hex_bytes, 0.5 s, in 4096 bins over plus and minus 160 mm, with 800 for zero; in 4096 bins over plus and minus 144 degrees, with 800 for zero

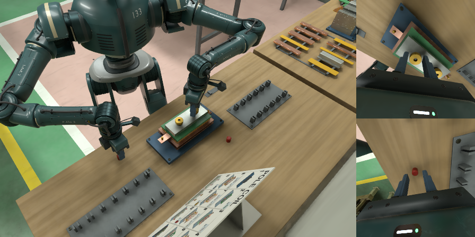R -208 823 509, 0 100 0, 66 0 -75, 36. L 73 757 661, 0 100 0, -37 0 -93, 37. Base. Camera 868, 1 78 63, 100 -1 0

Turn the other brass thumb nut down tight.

800800800800800800AC98018017FC802801579A9C800800800
